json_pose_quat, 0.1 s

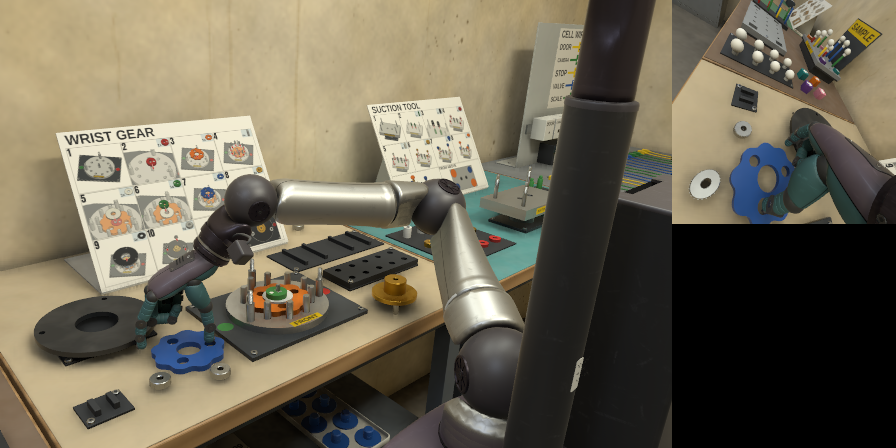R 454 253 875, 1 1 -100, 45 89 1, 56, tips 15 -2 124, 15 95 125, 7 43 74, -10 40 66, -21 39 60. Base. Camera -242 604 1338, 68 -65 -34, -68 -73 5
{"arm": {"position": [0.454, 0.253, 0.875], "rotation": [0.002, 0.232, 0.973, 0.005], "gripper": 0.056, "thumb": [0.015, -0.002, 0.124], "index": [0.015, 0.095, 0.125], "middle": [0.007, 0.043, 0.074], "ring": [-0.010, 0.040, 0.066], "little": [-0.021, 0.039, 0.060]}, "base": [0.000, 0.000, 0.000]}

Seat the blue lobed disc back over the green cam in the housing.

{"arm": {"position": [0.454, 0.254, 0.865], "rotation": [0.000, 0.232, 0.973, 0.005], "middle": [0.007, 0.043, 0.075]}}
